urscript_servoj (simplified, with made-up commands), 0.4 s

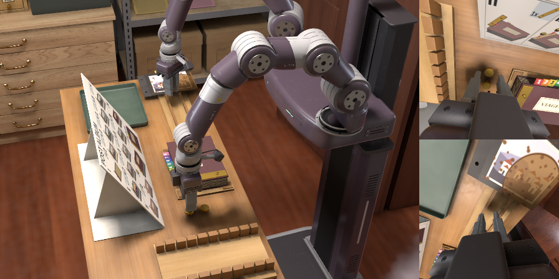R joints 26 30 33 98 1 20 27, 386 -344 930, 0 1 -100, -81 -59 -1, 20. L joints -3 40 31 81 0 29 0, 483 168 915, -1 0 -100, -6 -100 0, 38. Torso joints 794. Base. Camera 842 1343 2129, -26 -73 -63, -95 32 2
right: servoj([0.4500, 0.5156, 0.5797, 1.7022, 0.0260, 0.3459, 0.4676])
right: rq_move(201)
left: servoj([-0.0482, 0.6911, 0.5410, 1.4060, -0.0010, 0.5095, -0.0065])
left: rq_move(152)
set_torso([0.794])
set_base([0.000, 0.000, 0.0000])

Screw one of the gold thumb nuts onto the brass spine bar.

right: servoj([0.6298, 0.6100, 0.5237, 1.5750, 0.0122, 0.4341, 0.6158])
left: servoj([-0.0485, 0.6908, 0.5411, 1.4062, -0.0020, 0.5091, -0.0052])
set_base([0.000, 0.000, 0.0004])
